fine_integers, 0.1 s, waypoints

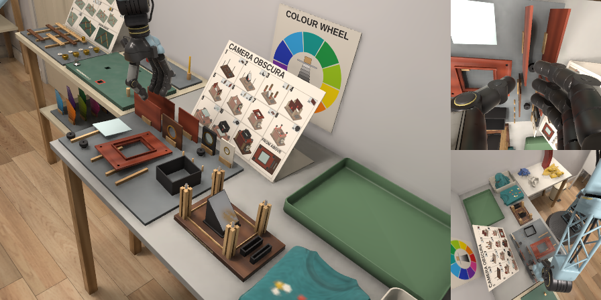R 753 164 149, 9 -16 -98, 100 -2 9, 25, tips 0 -29 176, 30 20 178, 0 20 178, -30 20 178. Camera 55 -749 768, 62 52 -59, 69 -72 10
75251,16426,14919,21218,20671,-697,2533,0,-2870,17593,3034,2039,17825,0,1993,17805,-3034,2028,17789

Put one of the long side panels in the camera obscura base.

75637,19212,13707,21268,20688,-460,1818,0,-2519,17493,3034,1777,17776,0,1785,17756,-3034,1812,17741
